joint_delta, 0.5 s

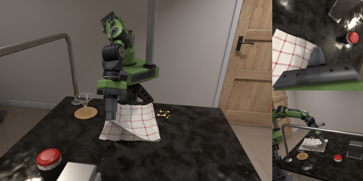R joints -41 65 38 54 37 24 109, 428 507 993, 32 39 -86, 94 -4 34, 2. Torso joints 278. Camera 683 976 1340, -55 -72 -42, -79 61 1

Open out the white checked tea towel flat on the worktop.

R475532515499485446526498
